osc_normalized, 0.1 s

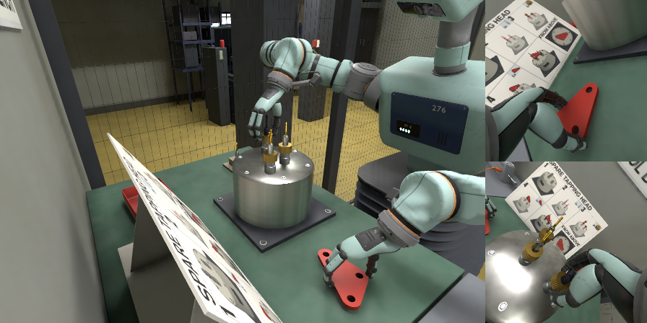R 517 -151 190, -1 1 -100, 98 18 -1, 37, tips 12 15 105, 18 64 105, 4 64 105. L 526 160 16, -1 -3 -100, -94 34 0, 64, tips 13 -3 105, 18 -79 105, 4 -79 105. Base. Camera 848 386 429, -39 -81 -44, -89 45 -3

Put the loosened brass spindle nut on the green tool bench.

[0.006, 0.002, 0.000, -0.005, 0.000, -0.362, 0.10, 0.000, 0.000, 0.000, 0.000, 0.000, 0.000, 0.000, 0.000, 0.000, 0.000, 0.000, 0.000, 0.000, 0.000, 0.000, -0.20, 0.000, 0.000, 0.000, 0.000, 0.000, 0.000, 0.000, 0.000, 0.000, 0.000, 0.000, 0.000]
